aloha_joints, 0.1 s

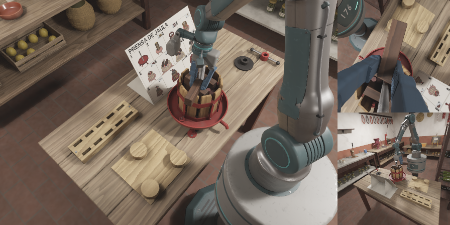R joints 24 19 124 17 47 42, 410 -113 294, -5 26 -97, 98 19 0, 27. Torso joints 255. Base. Camera 98 430 1029, 35 -43 -83, -79 -62 -1
[0.424, 0.335, 2.167, 0.302, 0.813, 0.728, 0.30, 0.255, 0.000, 0.000, 0.000]

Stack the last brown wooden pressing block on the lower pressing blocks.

[0.485, 0.317, 2.188, 0.314, 0.799, 0.787, 0.00, 0.255, 0.000, 0.000, 0.000]
